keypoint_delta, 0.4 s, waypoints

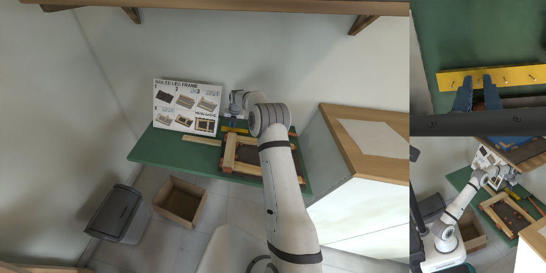R 171 646 694, 2 99 10, 97 0 -22, 15. Base. Head 29 47. Camera 1508, 0 73 68, 100 0 0

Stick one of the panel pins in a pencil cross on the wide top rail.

R501500500513501497484501504 B500500500 E501500
